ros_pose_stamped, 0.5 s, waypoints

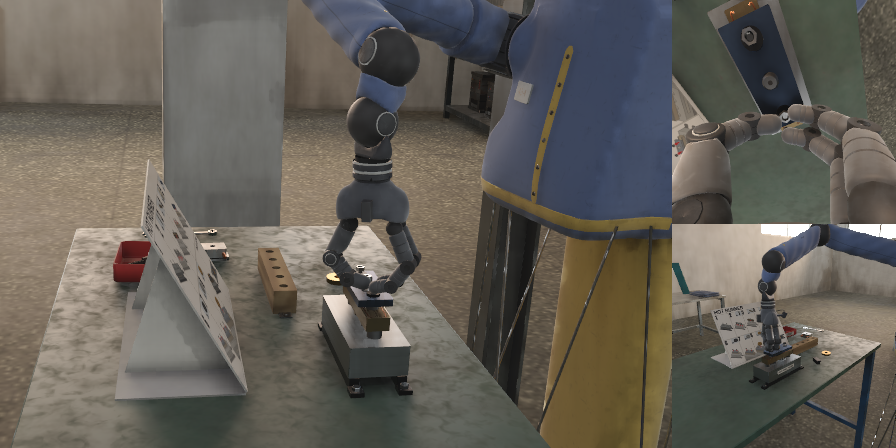R 640 281 142, -5 4 -100, -80 59 7, 3, tips 0 -14 158, 15 14 161, -15 8 159. Base. Camera 1184 1355 604, -39 -88 -29, -92 39 5
pose: {position: {x: 0.6395, y: 0.2805, z: 0.1420}, orientation: {x: 0.450, y: -0.893, z: -0.030, w: 0.014}}
gripper: {position: 0.0027}
thumb: {thumb_x: 0.0000, thumb_y: -0.0144, thumb_z: 0.1585}
index: {index_x: 0.0152, index_y: 0.0137, index_z: 0.1611}
middle: {middle_x: -0.0152, middle_y: 0.0080, middle_z: 0.1590}
base: {forward: 0.0000, left: 0.0000, turn_left: 0.000}

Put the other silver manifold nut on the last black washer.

pose: {position: {x: 0.6424, y: 0.2771, z: 0.1420}, orientation: {x: 0.207, y: -0.978, z: -0.034, w: 0.006}}
gripper: {position: 0.0000}
thumb: {thumb_x: 0.0000, thumb_y: -0.0119, thumb_z: 0.1570}
index: {index_x: 0.0152, index_y: 0.0083, index_z: 0.1587}
middle: {middle_x: -0.0152, middle_y: 0.0083, middle_z: 0.1590}
base: {forward: 0.0001, left: 0.0001, turn_left: 0.000}
